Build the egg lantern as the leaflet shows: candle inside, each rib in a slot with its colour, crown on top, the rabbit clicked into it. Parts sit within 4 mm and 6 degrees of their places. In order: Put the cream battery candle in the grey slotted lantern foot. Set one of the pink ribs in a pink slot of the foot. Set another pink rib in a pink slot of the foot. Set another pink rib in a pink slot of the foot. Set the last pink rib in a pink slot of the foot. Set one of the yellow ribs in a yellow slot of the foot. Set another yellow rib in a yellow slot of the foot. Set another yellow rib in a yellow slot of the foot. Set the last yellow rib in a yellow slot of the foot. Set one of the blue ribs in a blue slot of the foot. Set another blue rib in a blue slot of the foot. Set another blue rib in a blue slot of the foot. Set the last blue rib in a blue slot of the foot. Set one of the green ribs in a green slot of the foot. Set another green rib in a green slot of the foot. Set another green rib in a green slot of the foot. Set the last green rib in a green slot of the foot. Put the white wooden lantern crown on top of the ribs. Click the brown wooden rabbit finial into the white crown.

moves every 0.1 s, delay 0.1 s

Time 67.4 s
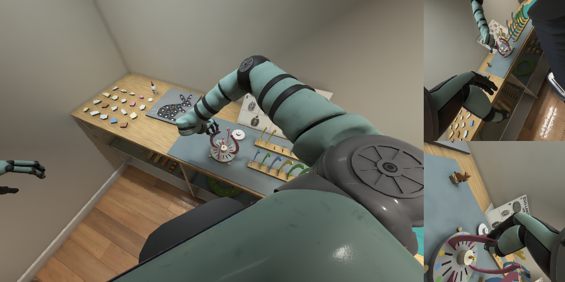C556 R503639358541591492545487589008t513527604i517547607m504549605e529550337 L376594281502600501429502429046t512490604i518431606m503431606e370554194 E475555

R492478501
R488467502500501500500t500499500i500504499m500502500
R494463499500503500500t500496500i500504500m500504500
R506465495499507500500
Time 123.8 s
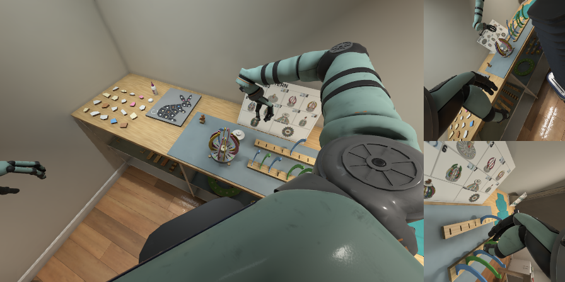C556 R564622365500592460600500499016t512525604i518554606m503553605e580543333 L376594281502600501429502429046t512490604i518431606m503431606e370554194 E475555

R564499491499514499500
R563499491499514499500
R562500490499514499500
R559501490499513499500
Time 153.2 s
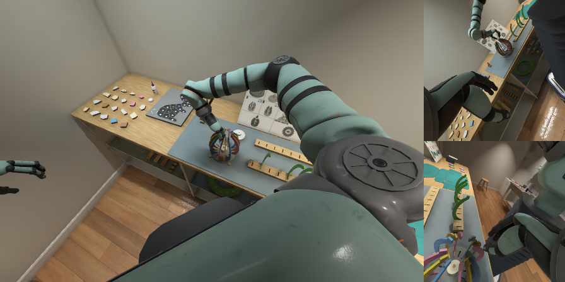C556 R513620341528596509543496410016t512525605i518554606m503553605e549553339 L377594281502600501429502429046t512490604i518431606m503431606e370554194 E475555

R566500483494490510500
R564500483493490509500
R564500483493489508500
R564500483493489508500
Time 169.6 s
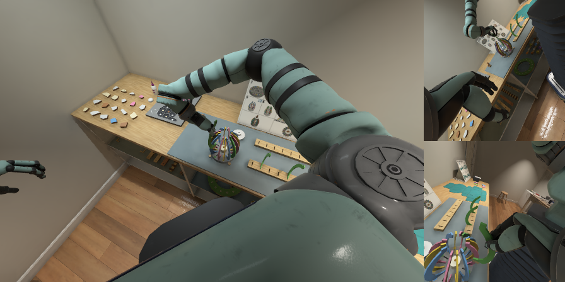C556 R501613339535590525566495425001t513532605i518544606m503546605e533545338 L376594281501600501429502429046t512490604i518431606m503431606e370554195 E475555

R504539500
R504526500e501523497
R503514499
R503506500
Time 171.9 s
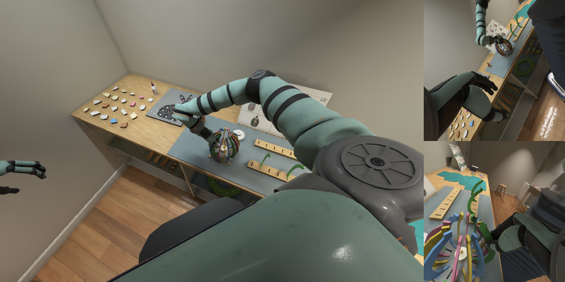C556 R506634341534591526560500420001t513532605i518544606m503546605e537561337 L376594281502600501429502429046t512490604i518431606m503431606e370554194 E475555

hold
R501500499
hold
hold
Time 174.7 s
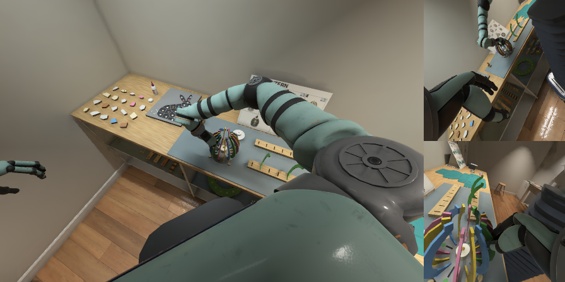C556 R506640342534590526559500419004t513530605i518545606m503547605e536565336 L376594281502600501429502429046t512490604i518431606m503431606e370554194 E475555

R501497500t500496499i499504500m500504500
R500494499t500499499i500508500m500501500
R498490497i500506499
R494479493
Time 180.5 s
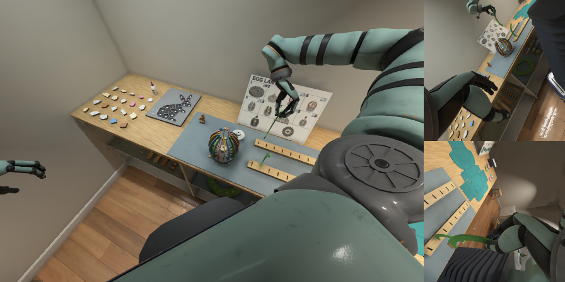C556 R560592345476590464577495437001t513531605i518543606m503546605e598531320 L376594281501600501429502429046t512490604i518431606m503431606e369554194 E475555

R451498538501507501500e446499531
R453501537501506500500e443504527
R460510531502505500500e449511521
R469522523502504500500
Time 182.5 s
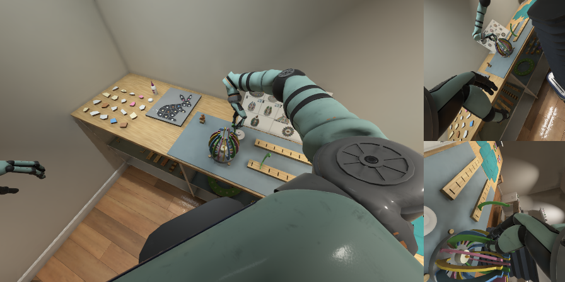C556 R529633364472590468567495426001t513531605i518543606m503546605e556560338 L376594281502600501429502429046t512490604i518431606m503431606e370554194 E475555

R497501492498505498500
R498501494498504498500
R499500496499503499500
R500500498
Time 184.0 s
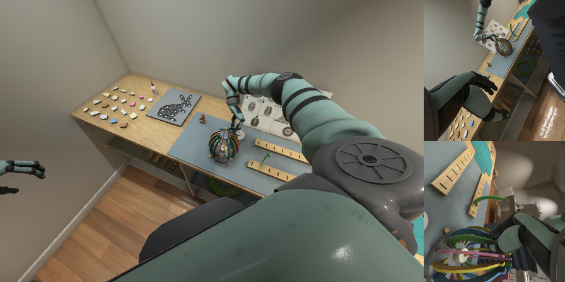C556 R528635361472590467561490421001t513531605i518543606m503546605e556563338 L376594281502600501429502429046t512490604i518431606m503431606e370554194 E475555

R501502498
R501503499
R501503499
R501502499
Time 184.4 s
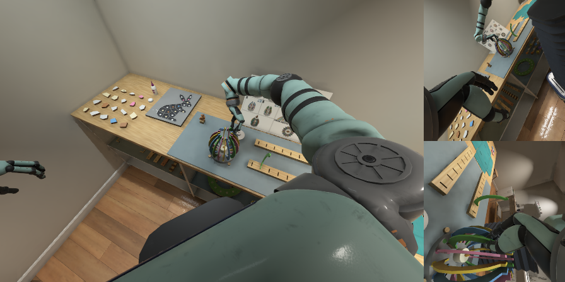C556 R527636361472590467561490421001t513531605i518543606m503546605e555564337 L376594281502600501429502429046t512490604i518431606m503431606e370554194 E475555

hold
hold
hold
R501501499
R501503499t500503499i500498499m500499500
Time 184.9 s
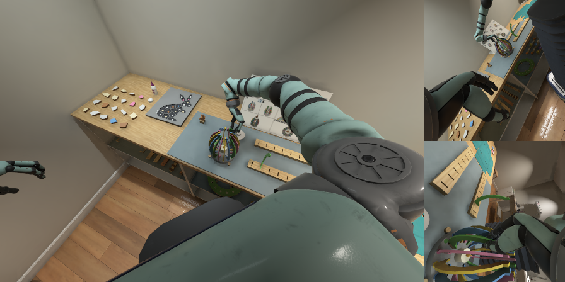C556 R527637361472590467561490421001t513531605i518543606m503546605e555564337 L376594281502600501429502429046t512490604i518431606m503431606e370554194 E475555

R501504499t500501500i500499500
R501504499t500499500i500501500m500501500
Rt500499500i500501500m500502500
R500501498t500498500i500502500m500504500
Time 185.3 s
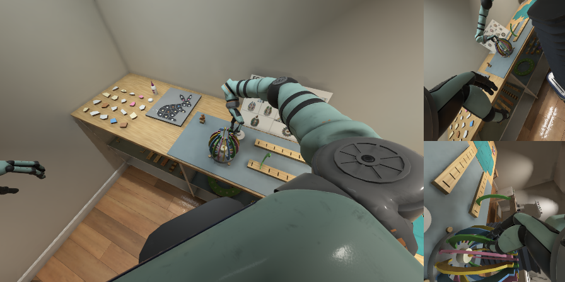C556 R528639361472590467561490421002t512530605i518544606m503545605e554566337 L376594281502600501429502429046t512490604i518431606m503431606e370554194 E475555

R500500498t500498500i500503500
R501498499t500497500i500503500m500505501
R502494500t500499500m499506502
R504489502m499506502
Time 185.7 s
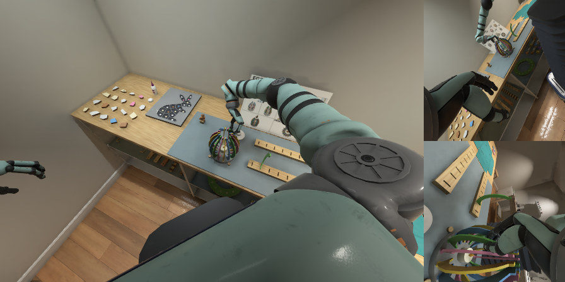C556 R527639361472590467561490421007t512527605i518547606m503547604e554566337 L376594281502600501429502429046t512490604i518431606m503431606e370554194 E475555

R508477506t500501500m499505501
R513465510500499500500t500499500i500505500m500502500
R520463505500496500500t500498500i500507500m501501500
R528467496500493501500
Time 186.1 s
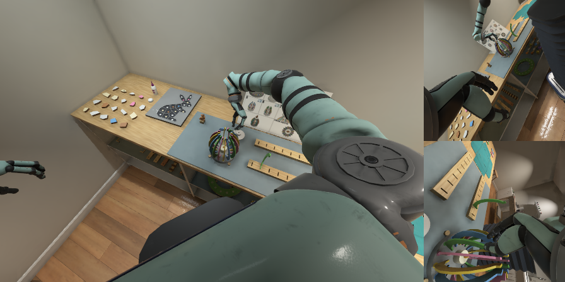C556 R531630364472590467561490422011t512527605i518548606m502553605e556559338 L376594281502600501429502429046t512490604i518431606m503431606e370554194 E475555

R539479480500487501500i500503500
R548492464501482502500e556479486
R552498457501479502500e558483480
R551501455501479502500
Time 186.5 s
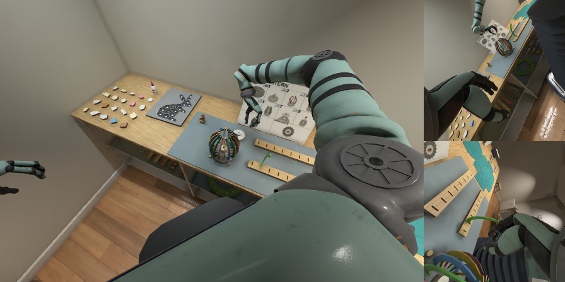C556 R547621356477591464575493434015t512525605i518554606m503553605e576548335 L376594281502600501429502429046t512490604i518431606m503431606e370554194 E475555

R543507458500482502500
R532513463500485501500
R516524471500491500500
R503533478499497500500
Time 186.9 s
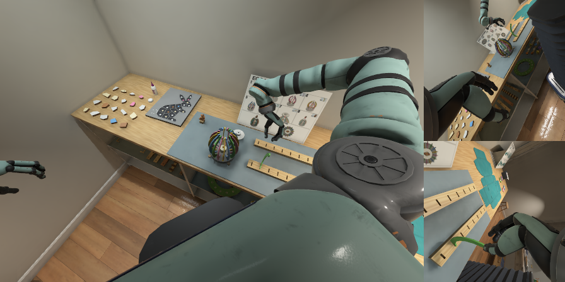C556 R565625339485591461591496458015t512525605i518554606m503553605e593543326 L376594281501600501429502429046t512490604i518431606m503431606e369554195 E475555

R497532484499499500500
R497525488t501505500i499496500m500497500
R499515491t501507500i499493500m500495500
R500507494m500495500
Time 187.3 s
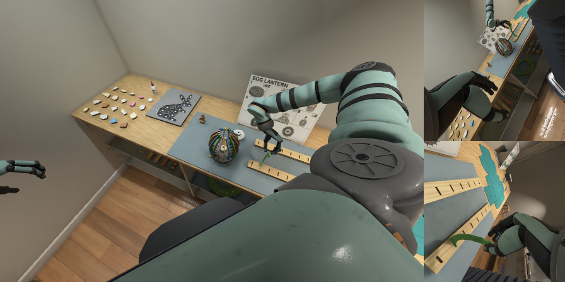C556 R565638331487590459592496460014t512526605i518553606m503553605e593551326 L376594281502600501429502429046t512490604i518431606m503431606e369554195 E475555

R500503497t500506500i500493500m500494500
R501501498t500506500i500493500m500494500
Rt500504500m500494500
R500499499t500505498i500495498m500499499
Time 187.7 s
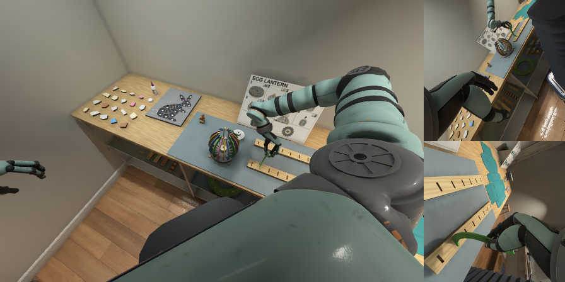C556 R565641330487591460592496460001t513532605i518546607m503546606e593552326 L376594281501600501429502429046t512490604i518431606m503431606e369554195 E475555

Ri500497499
hold
R501498499t501506498i500499499
R501494499
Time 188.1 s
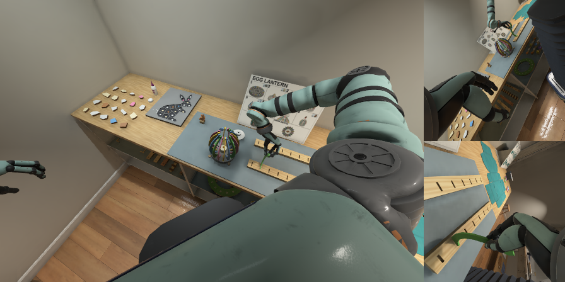C556 R565641329487590460592496460001t512531605i518544606m503546605e593553326 L376594281502600501429502429046t512490604i518431606m503431606e369554195 E475555

R501488499
R501475499
R500461500500499500500
R500449499500496500500
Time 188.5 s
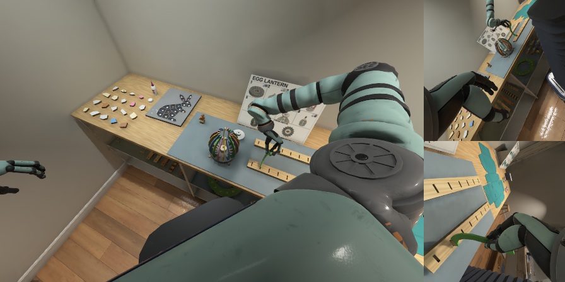C556 R565635329487591460592496460001t512531605i518543606m503546605e595549325 L376594281501600501429502429046t512490604i518431606m503431606e369554195 E475555

R500440499500492500500
R500436499499487500500
R497436500499484500500
R489445505499483500500
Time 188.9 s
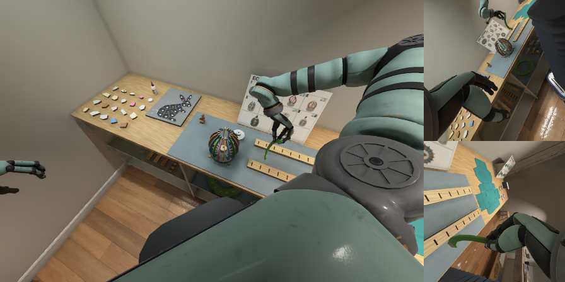C556 R565610330491591459596497472001t512531605i518543606m503546605e599534320 L376594281501600501429502429046t512490604i518431606m503431606e369554195 E475555

R478458512499481499500
R463476521499479499500
R450490529499479499500e446488531
R444496533499479500500
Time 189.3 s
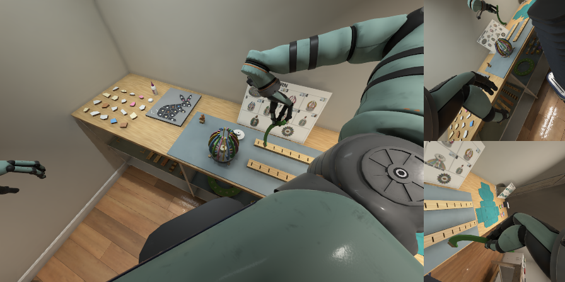C556 R555592336504591458600497501001t512531605i518543606m503546605e590524324 L376594281501600501429502429046t512490604i518431606m503431606e369554195 E475555

R442498533500478500500
R443498532501477501500
R444498531501477501500
R444499531501478501500
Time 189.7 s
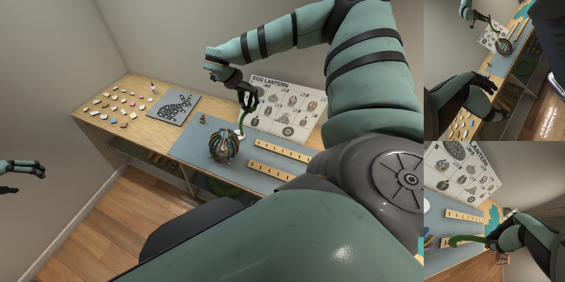C556 R531591350518590460594496534001t512531605i518543606m503546605e563521334 L376594281502600501429502429046t512490604i518431606m503431606e370554194 E475555

R446500531501478501500
R452507528501480501500
R462518522501484501500
R479535512501490502500t502506498m500498499e480534505
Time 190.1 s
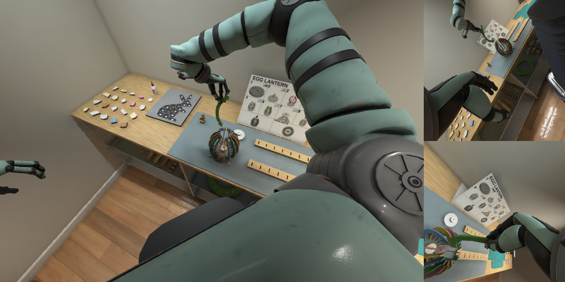C556 R508592364530590468579496561001t512531605i518543606m503546605e538523336 L376594281501600501429502429046t512490604i518431606m503431606e370554195 E475555

R495550503
R503557498501498501500
R505558496501499501500
R504550496
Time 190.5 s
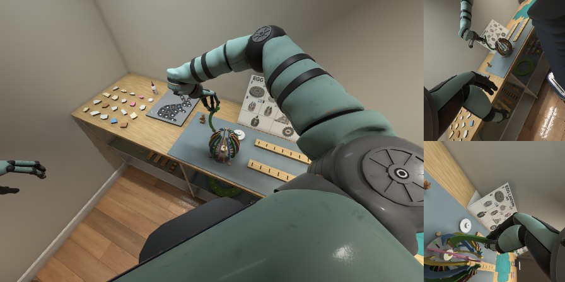C556 R502613367532590471573496569001t513531605i518543606m503546605e532539337 L376594281502600501429502429046t512490604i518431606m503431606e370554194 E475555

R503540497
R503527497
R502516498
R502507499
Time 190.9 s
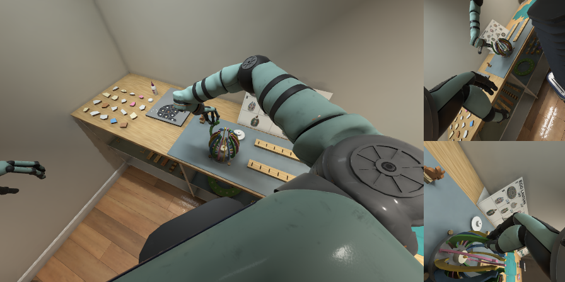C556 R503631366532590471573496568001t513531605i518543606m503546605e530552337 L376594281502600501429502429046t512490604i518431606m503431606e370554194 E475555

hold
hold
hold
hold
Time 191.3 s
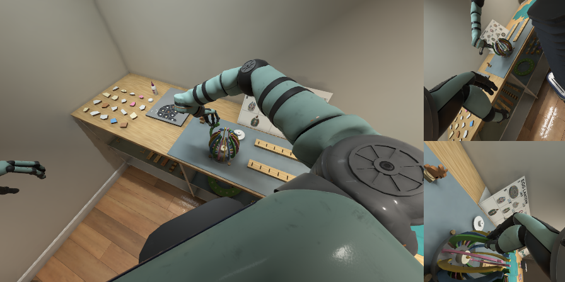C556 R503633366532590471573496569001t513531605i518543606m503546605e530553337 L376594281502600501429502429046t512490604i518431606m503431606e370554194 E475555

hold
R505500497501503499500
R508501495502505498500
R510502494502506498500
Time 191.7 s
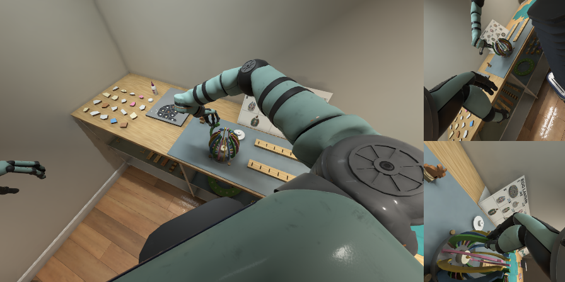C556 R504633365532590471574495567001t513531605i518543606m503546605e530553337 L376594281502600501429502429046t512490604i518431606m503431606e370554194 E475555

R510502494501506498500
R507501495501504498500
R504500497
R503500498500501499500
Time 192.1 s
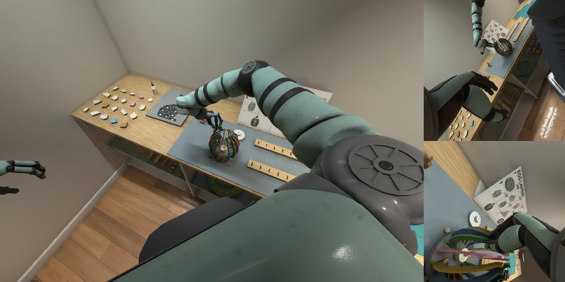C556 R507634363532590471579491561001t513531605i518544606m503546605e530554337 L376594281502600501429502429046t512490604i518431606m503431606e370554194 E475555

R502500499
hold
R502500500
hold
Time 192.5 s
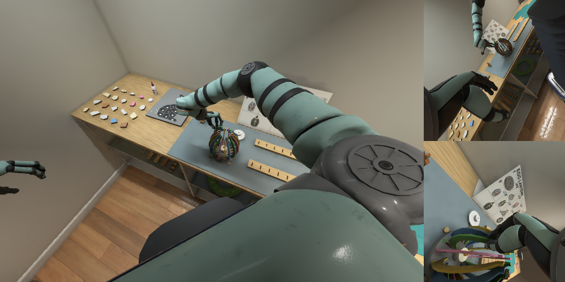C556 R507635363533590471579491560001t513531605i518544606m503546605e530555337 L376594281502600501429502429046t512490604i518431606m503431606e370554194 E475555

hold
hold
hold
R501499499500499501500
R500500498500497501500
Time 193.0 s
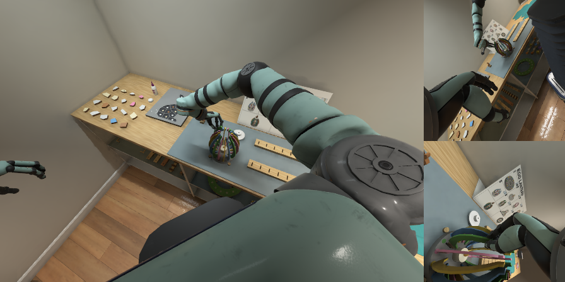C556 R507635363533590471579491560001t513531605i518544606m503546605e530555337 L376594281502600501429502429046t512490604i518431606m503431606e370554194 E475555

R501501498
R501502499
R501503500
R502503500
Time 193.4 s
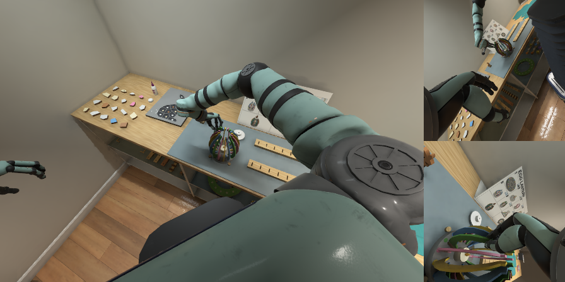C556 R507636363533590471578491562001t513531605i518544606m503546605e530555337 L376594281502600501429502429046t512490604i518431606m503431606e370554194 E475555

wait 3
R501500499
hold
hold
R502498500
R502496500
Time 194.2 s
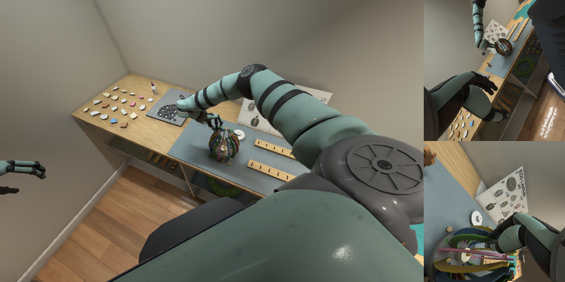C556 R507637363533590472578491562001t513532605i518544606m503546605e530556337 L376594281502600501429502429046t512490604i518431606m503431606e370554195 E475555

R502496499501499500500e502501501
R502497498502498500500
hold
hold
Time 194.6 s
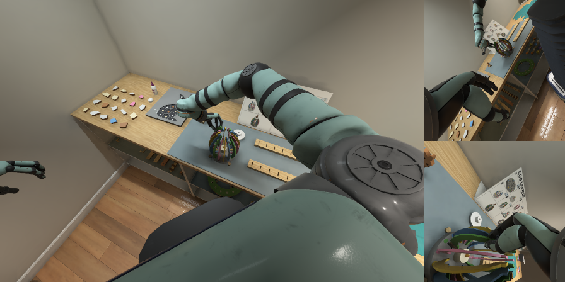C556 R507636363533590473577490563001t513532605i518544606m503546605e531555337 L376594281502600501429502429046t512490604i518431606m503431606e370554194 E475555

R502500499
hold
hold
hold
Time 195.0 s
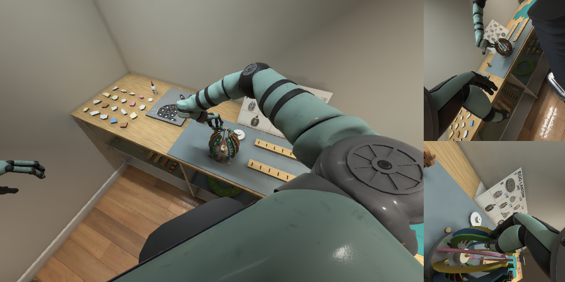C556 R507636363534590474577490564001t513532605i518544606m503546605e532555337 L376594281502600501429502429046t512490604i518431606m503431606e370554194 E475555

hold
R501499499
hold
R501499500500500501500
R501498500500500502500
R502499500
R502501500
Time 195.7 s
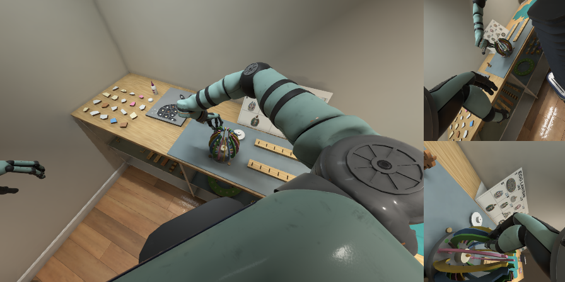C556 R507636363532591474577491564001t513532605i518544606m503546605e532555337 L376594281502600501429502429046t512490604i518431606m503431606e370554194 E475555

R502503499
R501504499
hold
hold
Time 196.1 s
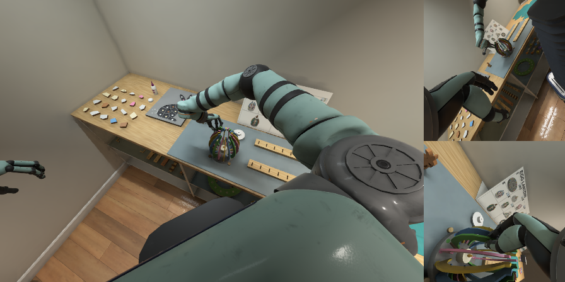C556 R507638363532591473577491564001t513532605i518544606m503546605e532557337 L376594281502600501429502429046t512490604i518431606m503431606e370554194 E475555

hold
hold
hold
R503499499
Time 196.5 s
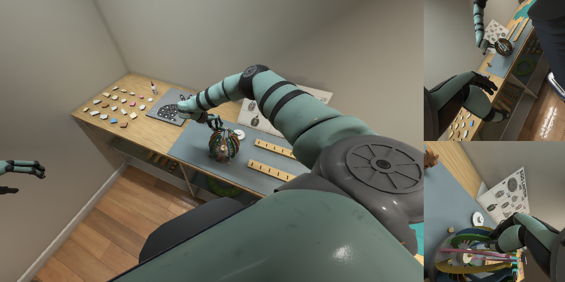C556 R507638363532591474577491564001t513532605i518544606m503546605e532557337 L376594281502600501429502429046t512490604i518431606m503431606e370554194 E475555

hold
hold
hold
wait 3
R502497500
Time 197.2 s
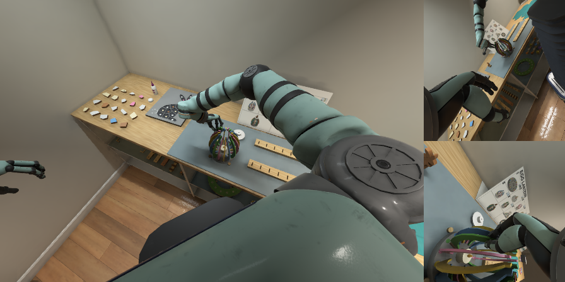C556 R507638363532591474577491564001t513532605i518544606m503546605e532557337 L376594281502600501429502429046t512490604i518431606m503431606e370554194 E475555

R502495500
R502494499
R502495498500499500500
hold
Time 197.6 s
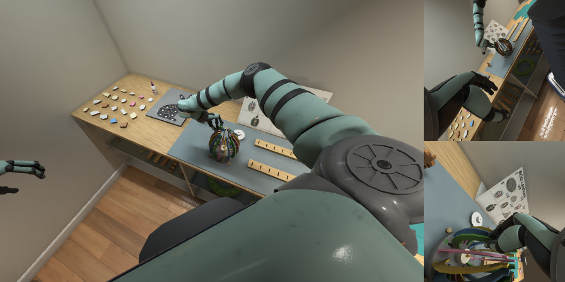C556 R507637363532591474577491564001t513532605i518544606m503546605e532555337 L376594281502600501429502429046t512490604i518431606m503431606e370554194 E475555

hold
R501500500
hold
hold
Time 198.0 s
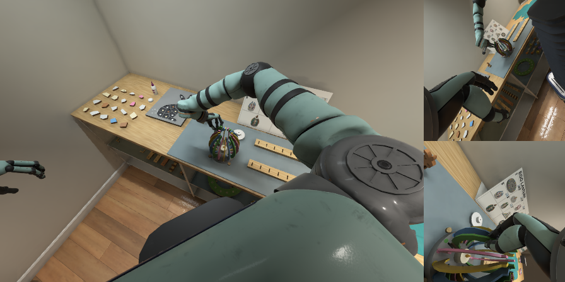C556 R507637363532591474576491564001t513532605i518544606m503546605e532555337 L376594281502600501429502429046t512490604i518431606m503431606e370554194 E475555

R502499499
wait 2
R501499499500500502500
R501499499501500504500
R501500499
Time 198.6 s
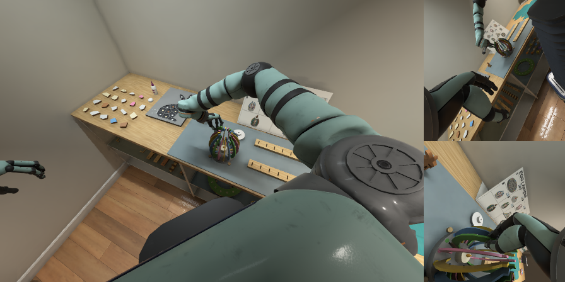C556 R507637362531592474576493564001t513532605i518544606m503546605e533555337 L376594281502600501429502429046t512490604i518431606m503431606e370554194 E475555

R501501499
R501502499
R501503499
R502502500
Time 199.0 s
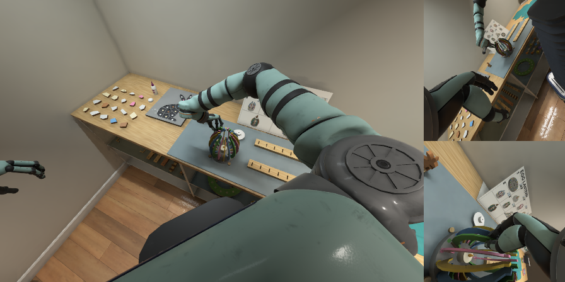C556 R507638362529592475576493564001t513532605i518544606m503546605e534556337 L376594281502600501429502429046t512490604i518431606m503431606e370554194 E475555

R502500500
hold
hold
R502502499
R502505499t500504499
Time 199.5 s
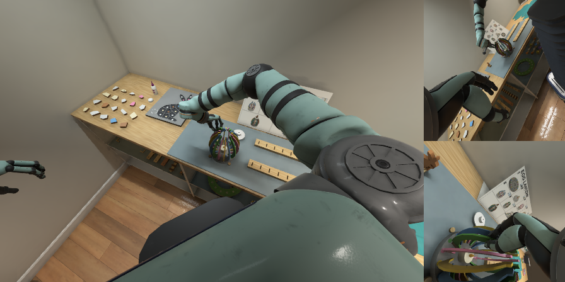C556 R507638362529592475576493564001t513532605i518544606m503545605e534556337 L376594281502600501429502429046t512490604i518431606m503431606e370554194 E475555

R502505500t500501500i500499500m500501500
R502504500t500499500i500501500
R503504499i500502500m500502500
Rt500499499i500502500m500503500
